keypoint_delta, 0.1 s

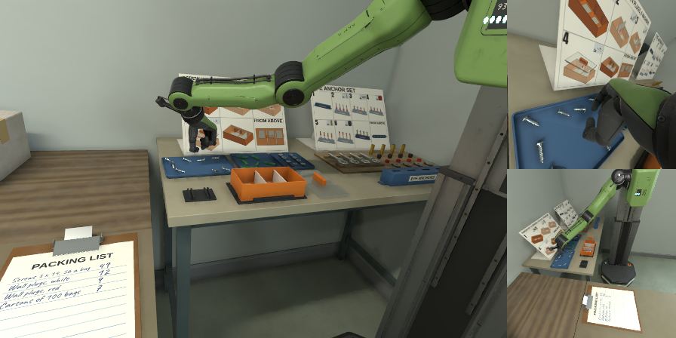R -139 306 859, 0 100 2, 47 -1 88, 7, tips 17 31 106, 18 63 108, 7 43 74, -10 40 66. Base. Camera 1156, 4 37 93, 99 -11 0

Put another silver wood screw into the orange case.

R501499501498501496502501504t500500500i500500500m500500500r500500499 B507500544
